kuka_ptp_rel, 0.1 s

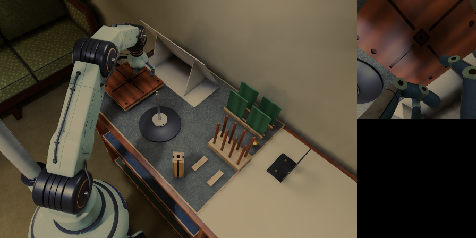R joints -34 52 68 1 53 16, 531 377 942, 2 8 -100, 95 30 5, 75, tips 0 28 102, 47 27 146, -47 27 147. Torso joints 322. Base. Camera 52 -391 1876, 39 40 -83, 72 -69 0

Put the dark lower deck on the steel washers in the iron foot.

PTP_REL {A1 -0.71, A2 4.02, A3 -6.88, A4 -2.48, A5 2.09, A6 6.07}
GRIP(75.2)
